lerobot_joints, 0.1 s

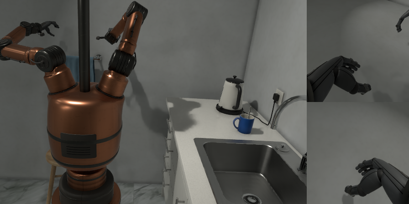R joints -4 36 14 107 15 -53 -29, 651 -46 1315, 79 15 -60, 61 -8 79, 52, tips 13 7 104, 18 72 106, 3 72 105, -10 72 102. L joints 66 74 99 75 -31 32 -61, 642 326 1331, 66 -48 -58, -47 33 -82, 52, tips 13 -7 104, 18 -72 106, 3 -72 105, -10 -72 102. Torso joints 289. Camera -1311 -255 1590, 93 -6 -35, -4 -100 7
{"right_j1.pos": -4.2, "right_j2.pos": 36.0, "right_j3.pos": 14.4, "right_j4.pos": 107.2, "right_j5.pos": 15.3, "right_j6.pos": -53.5, "right_j7.pos": -28.7, "right_grip.pos": 64, "right_thumb_x.pos": 12.9, "right_thumb_y.pos": 7.4, "right_thumb_z.pos": 104.3, "right_index_x.pos": 17.7, "right_index_y.pos": 71.7, "right_index_z.pos": 105.5, "right_middle_x.pos": 3.4, "right_middle_y.pos": 71.7, "right_middle_z.pos": 105.1, "right_ring_x.pos": -10.2, "right_ring_y.pos": 71.9, "right_ring_z.pos": 102.4, "left_j1.pos": 66.4, "left_j2.pos": 73.8, "left_j3.pos": 99.5, "left_j4.pos": 75.2, "left_j5.pos": -30.9, "left_j6.pos": 32.0, "left_j7.pos": -61.0, "left_grip.pos": 65, "left_thumb_x.pos": 12.8, "left_thumb_y.pos": -7.2, "left_thumb_z.pos": 104.4, "left_index_x.pos": 17.7, "left_index_y.pos": -71.7, "left_index_z.pos": 105.5, "left_middle_x.pos": 3.4, "left_middle_y.pos": -72.0, "left_middle_z.pos": 105.1, "left_ring_x.pos": -10.5, "left_ring_y.pos": -72.5, "left_ring_z.pos": 102.2, "t1.pos": 289.0}

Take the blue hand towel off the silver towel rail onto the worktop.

{"right_j1.pos": -10.2, "right_j2.pos": 38.8, "right_j3.pos": 14.7, "right_j4.pos": 104.2, "right_j5.pos": 16.0, "right_j6.pos": -52.8, "right_j7.pos": -33.5, "right_grip.pos": 65, "right_thumb_x.pos": 13.0, "right_thumb_y.pos": 7.1, "right_thumb_z.pos": 104.3, "right_index_x.pos": 17.6, "right_index_y.pos": 71.9, "right_index_z.pos": 105.5, "right_middle_x.pos": 3.4, "right_middle_y.pos": 71.0, "right_middle_z.pos": 104.7, "right_ring_x.pos": -10.2, "right_ring_y.pos": 71.7, "right_ring_z.pos": 102.4, "left_j1.pos": 66.5, "left_j2.pos": 73.7, "left_j3.pos": 99.4, "left_j4.pos": 75.3, "left_j5.pos": -30.9, "left_j6.pos": 31.9, "left_j7.pos": -60.9, "left_grip.pos": 65, "left_thumb_x.pos": 12.9, "left_thumb_y.pos": -6.9, "left_thumb_z.pos": 104.4, "left_index_x.pos": 17.6, "left_index_y.pos": -72.0, "left_index_z.pos": 105.5, "left_middle_x.pos": 3.5, "left_middle_y.pos": -71.5, "left_middle_z.pos": 105.2, "left_ring_x.pos": -10.5, "left_ring_y.pos": -72.3, "left_ring_z.pos": 102.2, "t1.pos": 288.9}
